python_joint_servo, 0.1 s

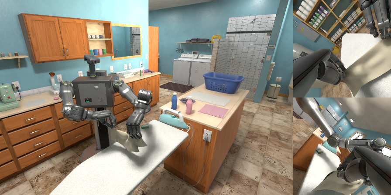R joints 82 -9 42 75 -90 -71, 669 262 1064, -6 48 -87, -42 78 46, 0, tips 18 45 149, 26 59 149, 5 59 150, -15 58 145, -33 60 130. L joints 64 42 67 54 -98 -36, 813 418 1073, 13 13 -98, -73 68 -1, 0, tips 20 -52 147, 25 -70 148, 4 -60 150, -15 -60 145, -32 -62 130. Torso joints 636. Camera 1574 435 1611, -93 6 -36, 7 100 -1
right.servo_j([1.423, -0.161, 0.730, 1.309, -1.563, -1.243])
right.gripper.move(0.000)
right.move_thumb(0.018, 0.045, 0.149)
right.move_index(0.026, 0.059, 0.149)
right.move_middle(0.005, 0.059, 0.150)
right.move_ring(-0.015, 0.058, 0.145)
right.move_little(-0.033, 0.060, 0.130)
left.servo_j([1.120, 0.729, 1.177, 0.937, -1.707, -0.623])
left.gripper.move(0.000)
left.move_thumb(0.020, -0.052, 0.147)
left.move_index(0.025, -0.070, 0.148)
left.move_middle(0.004, -0.060, 0.150)
left.move_ring(-0.015, -0.060, 0.145)
left.move_little(-0.032, -0.062, 0.130)
torso.move(0.636)

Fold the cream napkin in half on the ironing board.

right.servo_j([1.409, -0.169, 0.747, 1.316, -1.559, -1.238])
right.move_thumb(0.020, 0.065, 0.142)
right.move_index(0.024, 0.049, 0.145)
right.move_middle(0.005, 0.053, 0.148)
right.move_little(-0.033, 0.061, 0.130)
left.servo_j([1.111, 0.738, 1.184, 0.949, -1.710, -0.621])
left.move_thumb(0.019, -0.064, 0.142)
left.move_index(0.025, -0.065, 0.147)
left.move_middle(0.005, -0.052, 0.146)
left.move_little(-0.032, -0.061, 0.130)
